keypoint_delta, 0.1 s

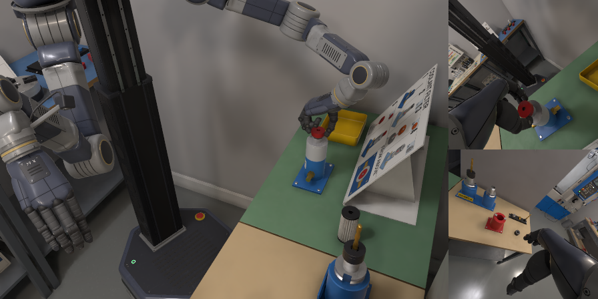R -311 508 456, 0 100 0, 65 0 -76, 96, tips 15 -12 123, 21 106 124, 4 106 125, -13 107 122, -28 104 102. L 219 661 884, 0 100 0, 83 0 -55, 34, tips 15 -21 125, 24 -70 125, 6 -70 125, -10 -40 66, -21 -39 59. Base. Camera 838, -5 63 78, 100 7 0

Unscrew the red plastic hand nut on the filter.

R500500500500500501500500501 L499501500510500511489499487t500499499i500499500m500499500l500500500 B500500500
